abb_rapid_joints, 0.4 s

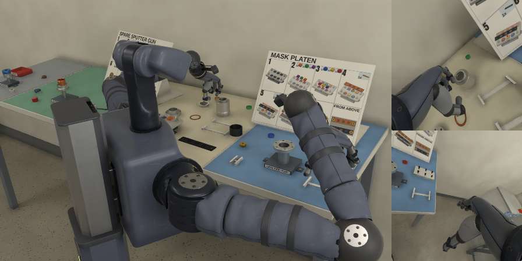R joints 86 53 -51 128 74 -108 65, 449 -204 196, 0 0 -100, 100 0 0, 96, tips 15 -12 123, 21 106 124, 4 106 125, -13 107 122, -28 104 102. L joints 56 86 -46 93 69 -69 33, 514 570 86, 0 0 -100, -91 -42 0, 23, tips 17 -21 106, 17 -74 108, 6 -44 74, -10 -40 66, -22 -39 60. Torso joints 554. Base. Camera -210 -916 785, 35 82 -45, 91 -42 -5
T_ROB_R: MoveAbsJ [86.3,53.0,-50.9,128.2,74.0,-107.5,64.6], vmax, fine, tool0;
T_ROB_R: g_MoveTo 96.0;
T_ROB_R: Set_thumb [15.0,-11.9,123.1];
T_ROB_R: Set_index [21.1,105.6,124.2];
T_ROB_R: Set_middle [4.0,106.2,125.3];
T_ROB_R: Set_ring [-12.5,106.7,121.6];
T_ROB_R: Set_little [-28.2,104.3,102.2];
T_ROB_L: MoveAbsJ [56.2,86.2,-45.9,93.4,69.2,-68.9,33.0], vmax, fine, tool0;
T_ROB_L: g_MoveTo 22.9;
T_ROB_L: Set_thumb [16.6,-20.6,106.2];
T_ROB_L: Set_index [16.6,-73.5,107.7];
T_ROB_L: Set_middle [6.1,-43.5,74.4];
T_ROB_L: Set_ring [-9.8,-40.3,65.8];
T_ROB_L: Set_little [-21.6,-38.7,59.7];
Set_torso [554.3];
Set_base [0.0,0.0,0.0];

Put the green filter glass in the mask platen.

T_ROB_R: MoveAbsJ [86.3,53.1,-50.9,128.2,74.0,-107.5,64.5], vmax, fine, tool0;
T_ROB_L: MoveAbsJ [68.4,65.7,-47.4,71.5,59.3,-74.0,23.1], vmax, fine, tool0;
T_ROB_L: g_MoveTo 22.8;
T_ROB_L: Set_thumb [16.5,-20.3,106.6];
T_ROB_L: Set_index [16.6,-73.7,107.8];
T_ROB_L: Set_middle [6.2,-43.6,74.6];
T_ROB_L: Set_ring [-9.9,-40.5,65.2];
T_ROB_L: Set_little [-21.3,-38.6,59.5];
